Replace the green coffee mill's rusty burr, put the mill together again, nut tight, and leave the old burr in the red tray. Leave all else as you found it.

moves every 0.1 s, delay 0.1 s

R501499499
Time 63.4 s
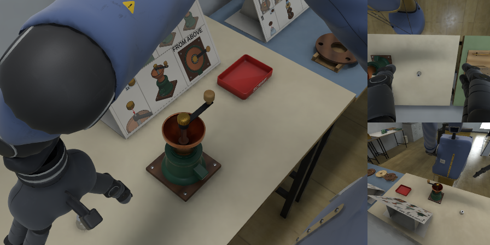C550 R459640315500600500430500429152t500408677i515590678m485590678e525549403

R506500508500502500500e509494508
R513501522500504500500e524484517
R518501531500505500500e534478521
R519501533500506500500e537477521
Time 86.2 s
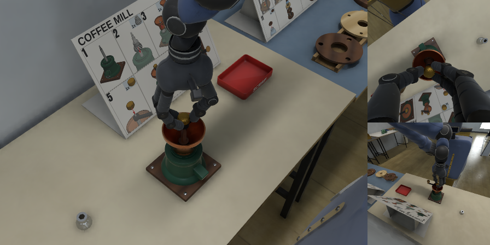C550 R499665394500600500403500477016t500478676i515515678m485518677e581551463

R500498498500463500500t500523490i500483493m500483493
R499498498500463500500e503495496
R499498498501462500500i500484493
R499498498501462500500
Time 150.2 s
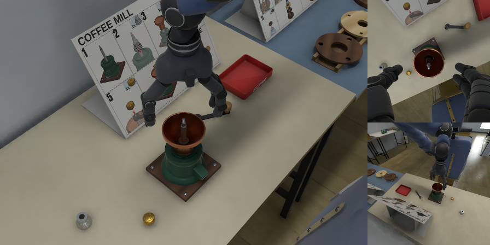C550 R499662394500600500596500527125t500425677i515573678m485573678e584547459

R500505499i500496500
R501511498m500495500
R501514498t500502500i500496500
R500515499
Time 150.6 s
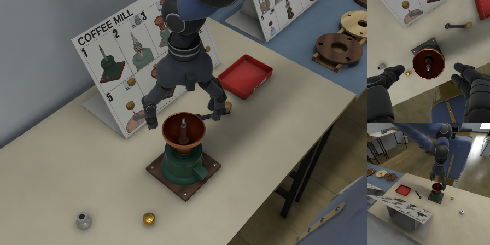C550 R499665394500600500596500527117t500430677i515570678m485568678e583548460

R500515498t500502500
R500514498t500504500i500496500m500495500
R500511498t500501500i500499500m500499500e495504502
R500508498t500504500i500496500m500496500e497503501
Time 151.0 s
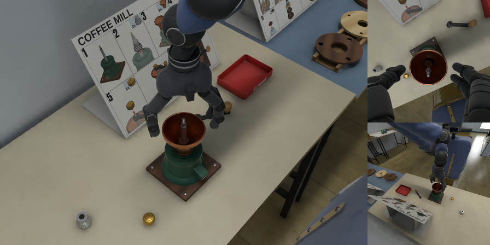C550 R499672394500600500596500527110t500433677i515566678m485565678e580552462

R501507498t500499500i500501500m500502500
R501507499
R500504499m500502500
hold
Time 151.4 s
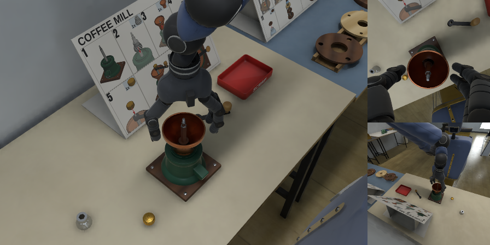C550 R500675394500600500596500527111t500432677i515566678m485566678e578553463

hold
hold
Rt500506500i500496500m500495500
hold
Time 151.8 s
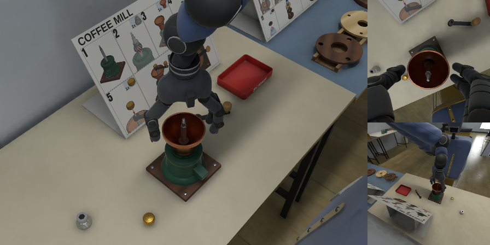C550 R500676394500600500596500527112t500432677i515566678m485566678e578553463

Ri500496500m500495500
Ri500496500m500495500
Ri500496500m500495500
Rt500502500i500496500m500495500
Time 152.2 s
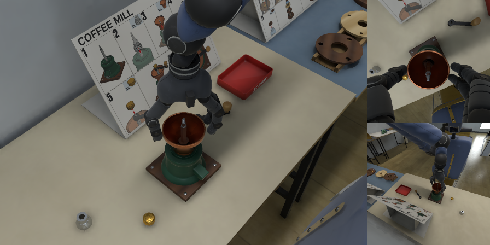C550 R499676394500600500596500527100t500437677i515561678m485560678e578553463

Rt500503500i500496500m500495500
Rt500504500i500495500m500495500
Rt500499500i500495500m500495500
Ri500495500m500501500
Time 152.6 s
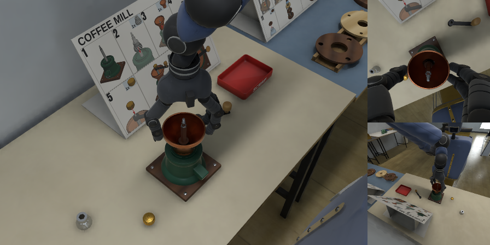C550 R499676394500600500596500527094t500439677i515556678m485555678e578553463

Rt500501500i500500499m500499500
Rt500510500i500496500m500495500
Rt500517499i500491499m500489499
Rt500521499i500486500m500485499
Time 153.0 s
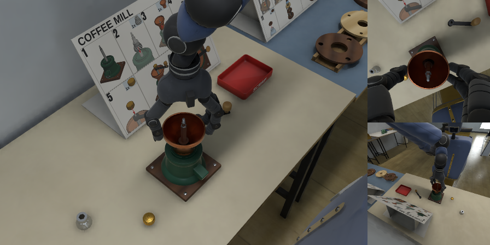C550 R499676394500600500596500527092t500440677i515555678m485554678e578553463

Rt500519499m500485499
Rt500520498i500484499m500483498
Rm500483499
hold
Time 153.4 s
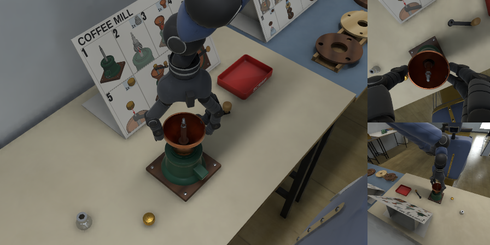C550 R499676394500600500596500527090t500441677i515554678m485554678e578553463

hold
R500498498
R500497498
R500496498
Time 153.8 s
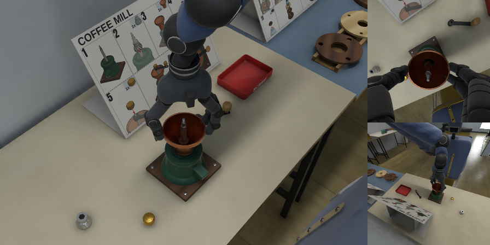C550 R500675394500600500596500527090t500441676i515554678m485554678e578553463

R500495499
R500495499
hold
hold
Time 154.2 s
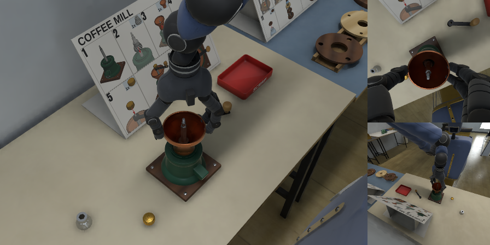C550 R500674394500600500596500527090t500441676i515554678m485554678e578552463

R500497499
hold
hold
R500496498
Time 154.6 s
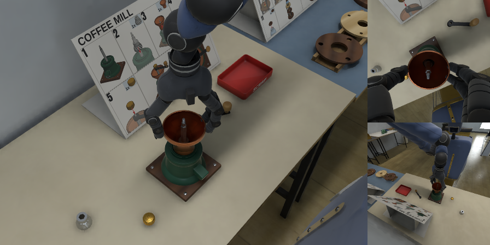C550 R500674394500600500596500527090t500441676i515554678m485554678e579552463

R499493498
R500490499
R500488499
R500486499
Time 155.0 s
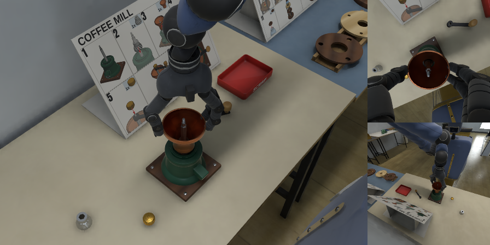C550 R499672394500600500596500527090t500441676i515554678m485554678e580551462

R500484498
R500482498
R499481498
R499480499e509490494
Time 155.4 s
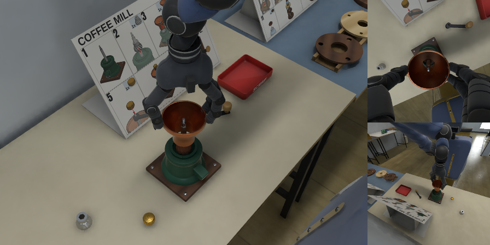C550 R499665394500600500596500527090t500441676i515554678m485554678e583549461

R500478499
R501476498
R501476498
R500475499
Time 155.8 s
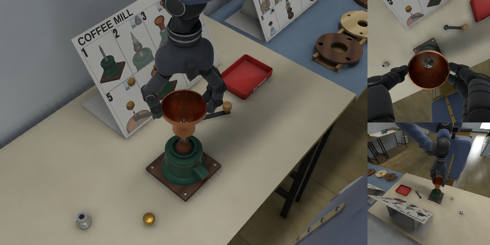C550 R500655394500600500596500527090t500441676i515554678m485554678e587544458

R499474498
R498476498e508489491
R499479498
R499480498
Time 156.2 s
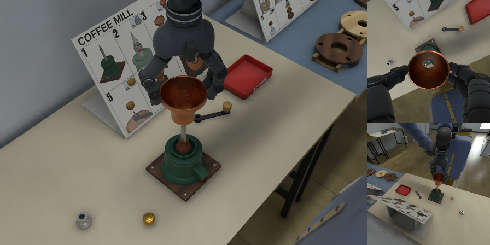C550 R499645394500600500596500527090t500441676i515554678m485554678e591540455

R499482498
R500489498
hold
R500498499
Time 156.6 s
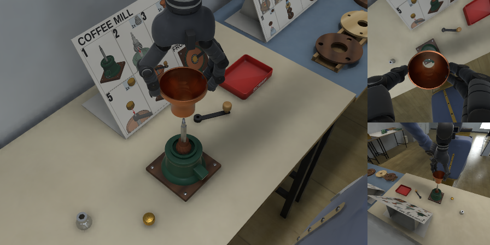C550 R499639394500600500596500527090t500441676i515554678m485554678e593537452

hold
R499498498
R494498498
R489499497
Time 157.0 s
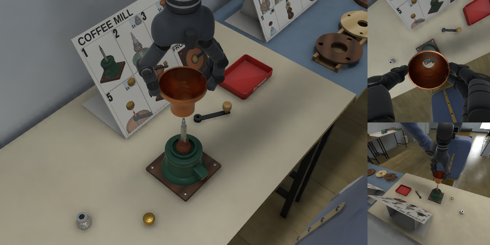C550 R499639394500600500596500527090t500441676i515554678m485554678e593537452

R486500497
R484500497
R481500497
R480500496
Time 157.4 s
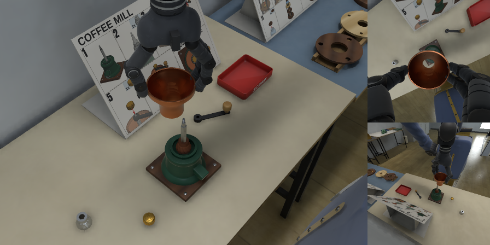C550 R492640393500600499596500527090t500441676i515554678m485554678e588537450

R478499496e483499490
R476499496
R473499496
R471500497
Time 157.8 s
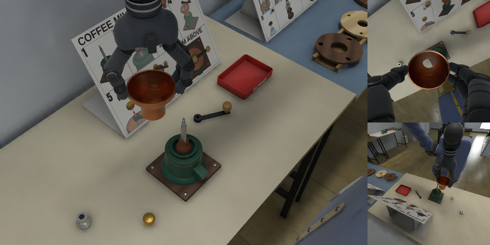C550 R482640392500600499596500527090t500441676i515554678m485554678e580537446

R469500496
R468500495
R467503494
R466507495
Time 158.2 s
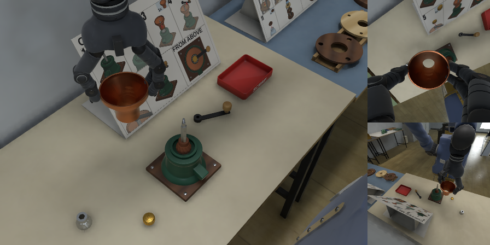C550 R468641391501600499596500527090t500441676i515554678m485554678e569538441

R466514496
R468521496e470513491
R476530497e474516497
R485535497
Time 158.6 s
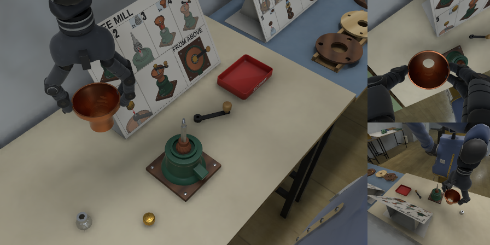C550 R453649390501600500596499527090t500441676i515554678m485554678e555542435

R493537498
R497536498
R499533498
R500532498
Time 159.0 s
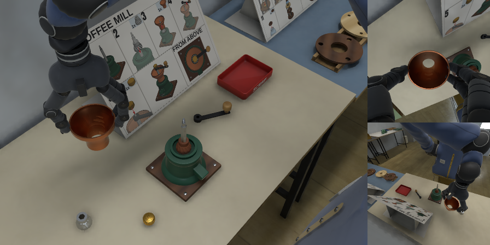C550 R450665389500600500596500527090t500441676i515554678m485554678e547550438

R500529498
R500526498e490513505
R500525498
R500523498
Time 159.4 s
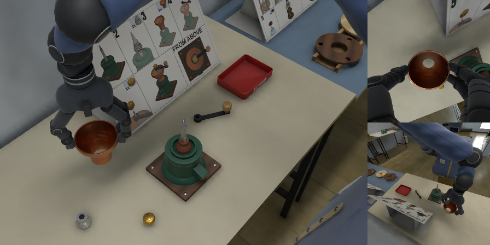C550 R450679389500600500596500527090t500441676i515554678m485554678e542557441

R499521499
R500518499
R501515498
R501514498
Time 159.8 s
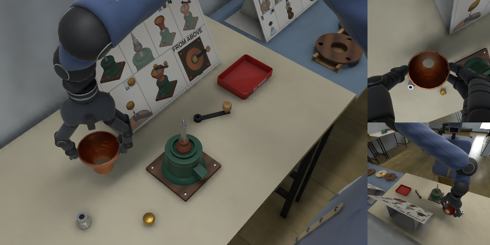C550 R450688389500600500596500527090t500441676i515554678m485554678e538563444

R501513498
R500511498
R501508498
R501506499
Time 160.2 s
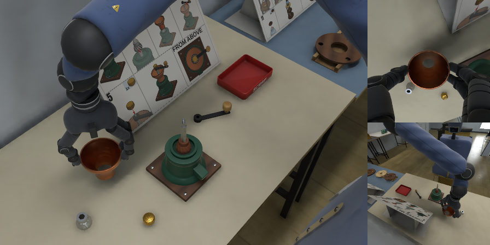C550 R450694389500600500596500527090t500441676i515554678m485554678e536566445

hold
hold
hold
R500500499
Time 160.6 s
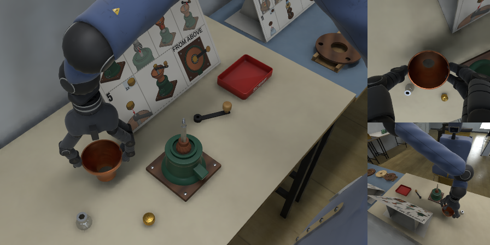C550 R450696389500600500596500527090t500441676i515554678m485554678e536567445

R500501499
R500502499
R500501499
R500501498
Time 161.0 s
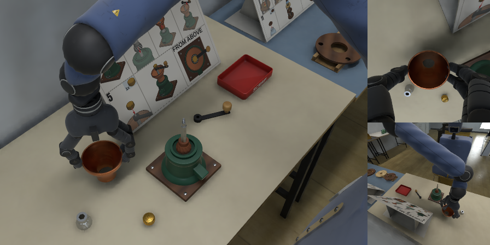C550 R450697389500600500596500527090t500441676i515554678m485554678e535568446

R500501498
hold
hold
hold
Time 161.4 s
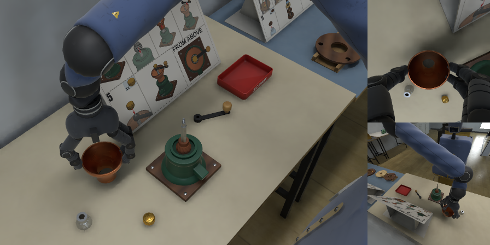C550 R450698389500600500596500527090t500441676i515554678m485554678e535569446

R500499499
R500500499
hold
hold
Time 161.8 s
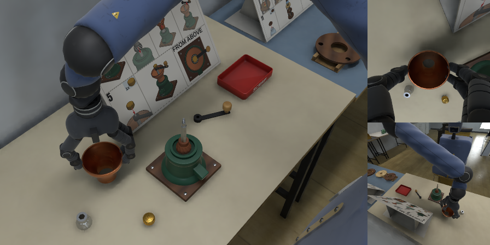C550 R450698389500600500596500527090t500441676i515554678m485554678e535569446

R500500499
hold
R500500499
hold
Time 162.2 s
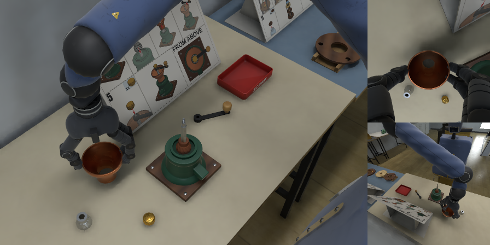C550 R450698389500600500596500527090t500441676i515554678m485554678e535569446

hold
Rt500510500i500492500m500491500
R501499499t500500501i500500501m500499500
Rt500499500i500502500m500502500
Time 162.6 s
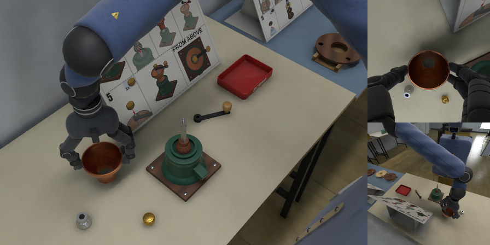C550 R450698389500600500596500527091t500440676i515554678m485554678e535569446

R500499499t500498500i500503500m500503500
Rt500497500i500504500m500504500
Rt500493500i500509500m500509500
Rt500490500i500511500m500512500
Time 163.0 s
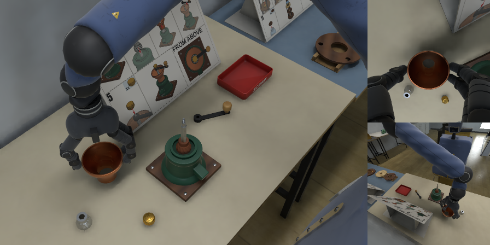C550 R450698389500600500596500527098t500437677i515558678m485558678e535569446

R500498498t500494500
R500495499t500498500
R501491499
R501486499e504491496
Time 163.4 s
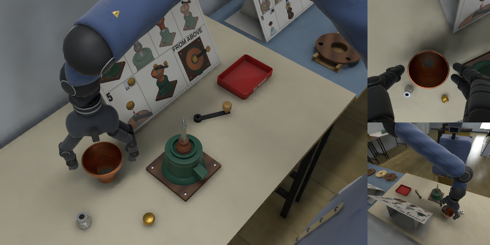C550 R450697389500600500596500527115t500430677i515568678m485568678e535568446

R500483499
R500479499
R500477499
R499484499
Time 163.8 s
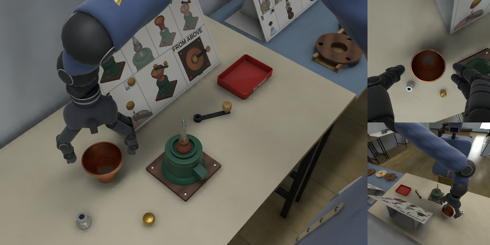C550 R450689389500600500596500527115t500430677i515568678m485568678e538564444

hold
R500500498
hold
hold
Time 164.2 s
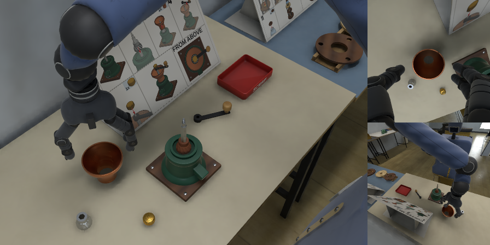C550 R450687389500600500596500527115t500430677i515568678m485568678e539562444

hold
R500491499t500511500i500493500m500492500
R500483499t500515500i500489500m500488500
R500476499t500512500i500489500m500488500
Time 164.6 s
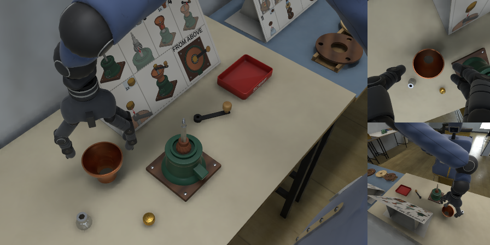C550 R450685389500600500596500527106t500436677i515564678m485564678e540561444

R500473499i500489500m500488500
R500471499t500502500i500489500m500488500
R500470498501501500500t500503500i500488500m500488500
R504467497501502500500t500506500i500488500m500488500e512483492
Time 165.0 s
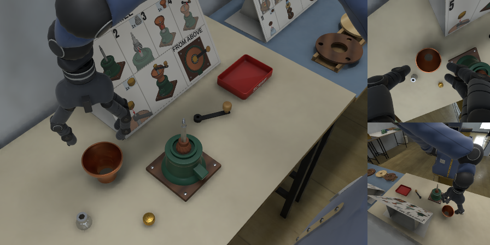C550 R450674389500600500596501527085t500444677i515552678m485551678e544556442

R510466498500503499500t500509500i500488500m500488500e516482495
R521467500500504499500t500511500i500488500m500488500e523484502
R530473502500505500500t500512500i500488500m500488500e528487509
R536480503500505500500t500512500i500494500m500495500
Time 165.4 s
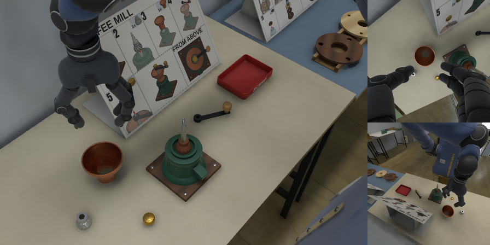C550 R457659390499600500598500522058t500455677i515536678m485535678e551548440

R540487502500504499500t500512500i500494500m500496500
R541494502500504499500t500503499i500496499m500497499
R541497503500504499500t500509498i500490498m500490498
R541499503500504499500t500503499i500498499m500498499
